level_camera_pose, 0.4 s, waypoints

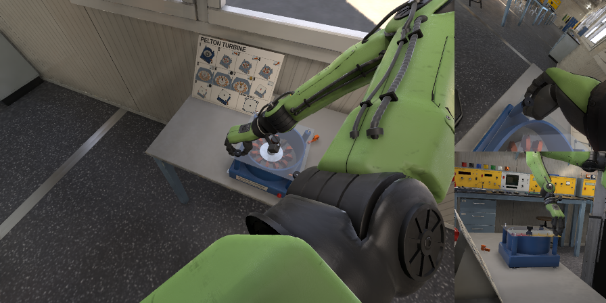R 37 573 366, 0 100 1, -97 0 26, 17, tips 15 30 124, 24 62 126, 7 61 126, -10 43 56. Base. Head -37 57. Camera 748, 0 84 54, 100 0 0
R509643341500600501403500526017t500500500i500500500m500500500r500500500 B500500500 E500500

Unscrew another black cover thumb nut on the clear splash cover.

R510643341501600501400501498002t500519494i498488496m500490496
